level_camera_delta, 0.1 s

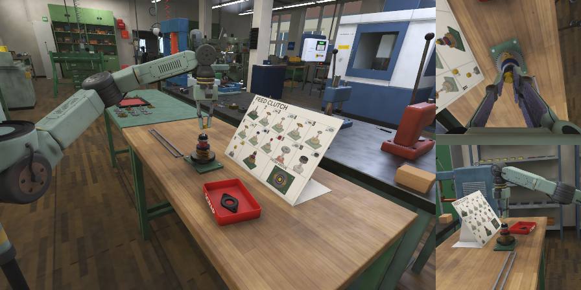R -40 264 826, 0 100 0, -98 0 -20, 18. Base. Camera 1304, 1 39 92, 100 -4 0

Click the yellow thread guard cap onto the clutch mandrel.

R493507505500500500491 B500500500
